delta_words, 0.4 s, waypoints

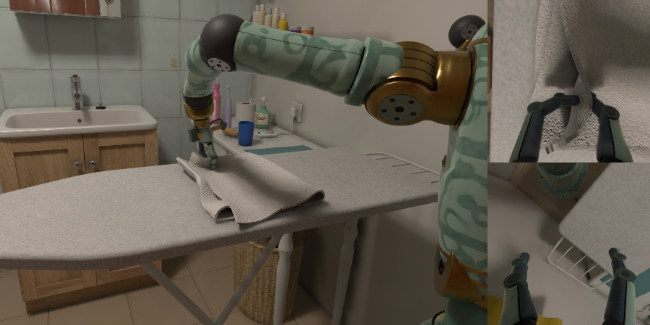R 457 141 787, 0 100 0, -94 0 34, 83, tips 0 -50 96, 0 49 97. L -71 294 828, 16 98 7, 60 -4 -80, 0, tips 0 16 99, 0 6 84. Camera 1195, 2 33 95, 100 -5 0

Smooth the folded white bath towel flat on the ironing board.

R right 0 L left 3 up 5 away 6 tipaway 0t500490497i500504497
